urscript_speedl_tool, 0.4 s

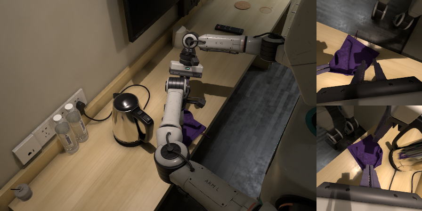R 42 911 821, -19 87 -45, -98 -21 1, 3. L 23 924 665, 0 100 0, -6 0 -100, 29. Camera 1739, -4 75 66, 100 5 0

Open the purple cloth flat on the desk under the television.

speedl(in_tool([0.000, 0.000, 0.000, 0.00, 0.00, 0.00]), a=5) # right
rq_move(244) # right
speedl(in_tool([-0.004, 0.014, 0.092, 0.00, 0.00, -0.06]), a=5) # left
rq_move(198) # left
